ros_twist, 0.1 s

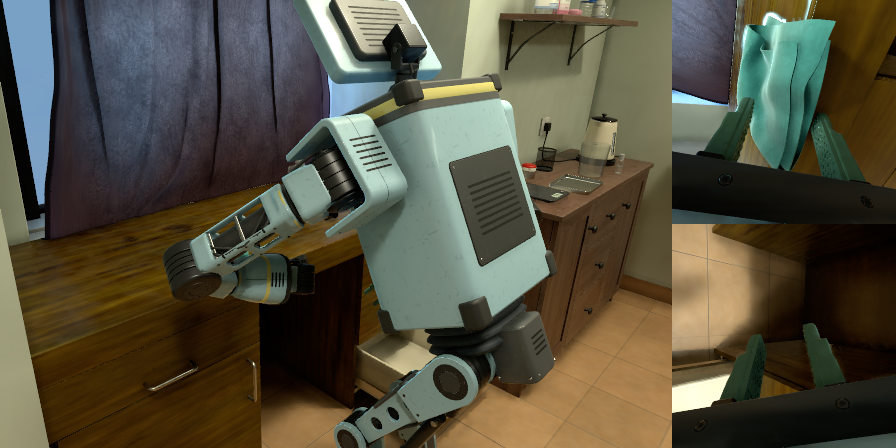R 332 -224 605, 61 37 -70, 66 24 71, 36. L 455 160 764, 95 0 -31, -31 0 -95, 54. Base. Camera -560 934 1399, 63 -69 -36, -73 -68 4

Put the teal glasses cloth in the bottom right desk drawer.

right_twist: {linear: {x: 0.000, y: 0.000, z: 0.000}, angular: {x: 0.00, y: 0.00, z: 0.00}}
right_gripper: {position: 0.036}
left_twist: {linear: {x: 0.000, y: 0.000, z: 0.010}, angular: {x: 0.00, y: 0.00, z: 0.00}}
left_gripper: {position: 0.050}
cmd_vel: {linear: {x: 0.000, y: 0.000}, angular: {z: 0.00}}
